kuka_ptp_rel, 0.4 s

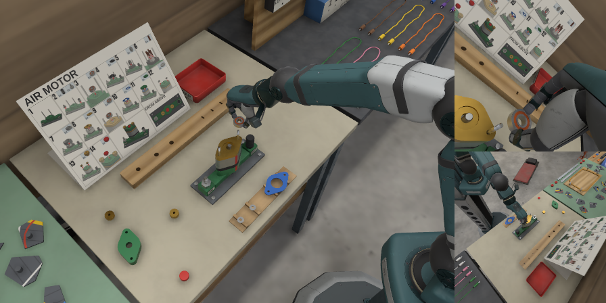R joints 48 20 106 15 -1, 459 -421 178, 2 -4 -100, 68 -73 4, 16, tips 15 24 125, 15 65 125, 7 45 64. Torso joints 630. Base. Camera 514 238 964, -2 -58 -82, -100 3 0

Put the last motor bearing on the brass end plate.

PTP_REL {A1 -3.95, A2 -0.42, A3 3.69, A4 -3.33, A5 -0.06}
GRIP(0.6)
